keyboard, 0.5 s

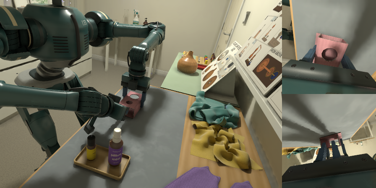R -20 371 550, 40 55 73, -88 0 48, 18. L 20 389 653, 1 100 0, 95 -1 -33, 71. Base. Camera 412, 6 47 88, 99 -14 0

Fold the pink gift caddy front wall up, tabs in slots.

L> f4 x6
